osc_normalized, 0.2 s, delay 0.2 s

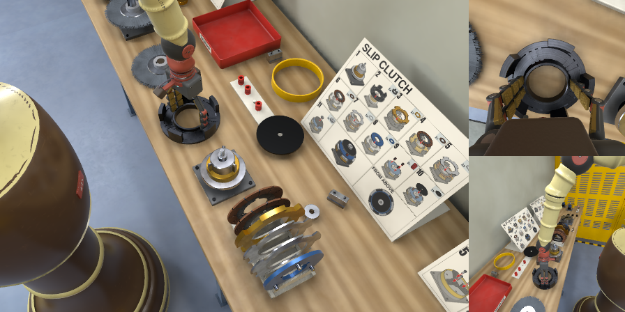R 448 287 22, 0 0 -100, 66 -75 0, 102. Base. Camera 506 -465 962, 5 53 -84, 99 -10 0

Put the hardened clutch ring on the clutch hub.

[-0.002, -0.001, 0.073, 0.000, 0.000, 0.000, -0.31, 0.000, 0.000, 0.000]
